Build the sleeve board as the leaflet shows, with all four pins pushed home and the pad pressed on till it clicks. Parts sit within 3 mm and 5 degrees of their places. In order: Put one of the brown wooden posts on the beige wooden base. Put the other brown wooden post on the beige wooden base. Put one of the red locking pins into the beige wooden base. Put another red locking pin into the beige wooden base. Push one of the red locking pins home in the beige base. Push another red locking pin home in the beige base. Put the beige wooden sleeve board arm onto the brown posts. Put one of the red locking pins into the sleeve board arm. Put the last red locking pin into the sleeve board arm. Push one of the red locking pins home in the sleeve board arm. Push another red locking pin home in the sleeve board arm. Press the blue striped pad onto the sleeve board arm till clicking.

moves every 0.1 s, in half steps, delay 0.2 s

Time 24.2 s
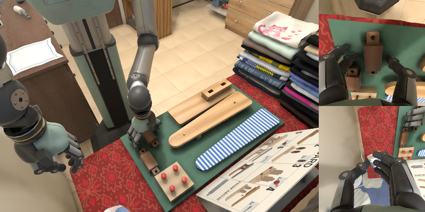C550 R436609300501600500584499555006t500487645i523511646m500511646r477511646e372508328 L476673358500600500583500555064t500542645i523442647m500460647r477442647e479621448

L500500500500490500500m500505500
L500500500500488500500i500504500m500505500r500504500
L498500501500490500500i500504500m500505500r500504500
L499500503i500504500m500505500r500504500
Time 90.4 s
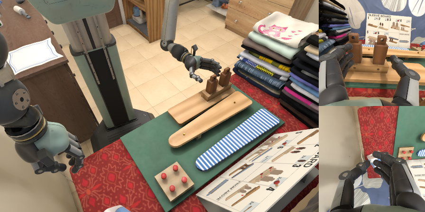C550 R436609300500600500584499555006t500487645i523511646m500511646r477511646e373508328 L544653423555501417417501445098t500558645i523442647m500443647r477443647e511588518

L442492464503496515500t500513499i500489499m500492500r500492500
L440494463503496519500t500512499i500494500m500491500r500491500
L444494465504494521500t500508500i500495500m500493500r500493500
L446494466506494520500i500497500m500496500e488512493
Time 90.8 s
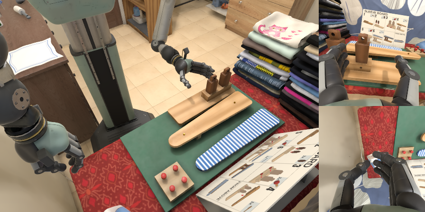C550 R436609300500600500584499555006t500487645i523511646m500511646r477511646e373508328 L532653415558508419419492442124t500572645i523429646m500430646r477430647e507590518

L451494465507494522500i500497500
L457492464507494522500
L464492459509494521500
L466494453509496521500
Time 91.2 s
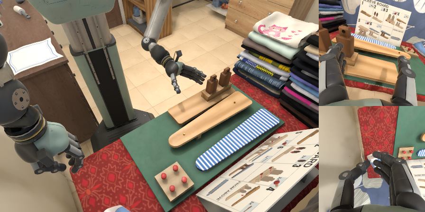C550 R436609300500600500584499555006t500487645i523511646m500511646r477511646e373508328 L522652407559522423424482437126t500576645i523426646m500426646r477426646e503593517

L472494447507496522500
L476494439507496522500
L483494434509496521500
L486494432509496521500
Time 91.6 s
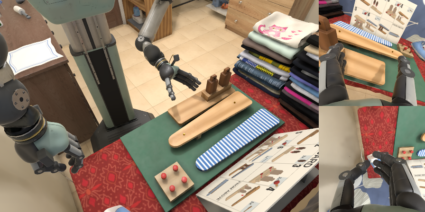C550 R436609300500600500584499555006t500487645i523511646m500511646r477511646e373508328 L516651395558535426430475433126t500576645i523426646m500426646r477426646e499599513

L488494431509498521500e488540446
L488494431509498521500
L488496431509498521500
L487496434510496519500
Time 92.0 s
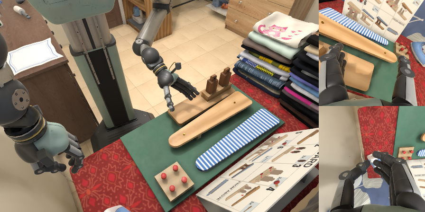C550 R436609300500600500584499555006t500487645i523511646m500511646r477511646e373508328 L513651378552550431437468429126t500576645i523426646m500426646r477426646e495608502

L485496438512496521500e483536427
L485496441512498521500
L486496439512498521500
L488496438512496521500
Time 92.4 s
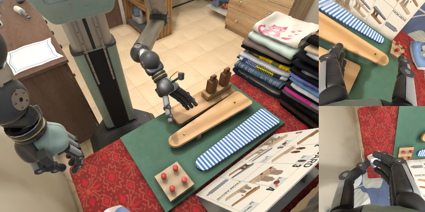C550 R436609300501600500584499555006t500487645i523511646m500511646r477511646e373508328 L510650366546562436443465425126t500576645i523426646m500426646r477426646e491616487

L488496438513496520500
L488494438515496519500e487516401
L488494438516496521500
L487496441516496521500
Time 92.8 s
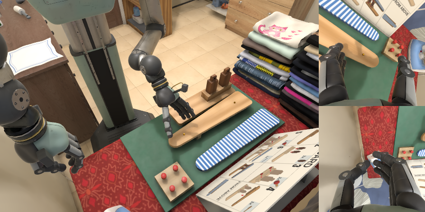C550 R436609300501600500584499555006t500487645i523511646m500511646r477511646e373508328 L508650352538574444451465420126t500576645i523426646m500426646r477426646e487620468

L490498444516496521500e509496398
L492496448518494519500
L492496452519494518500
L492496455519494518500
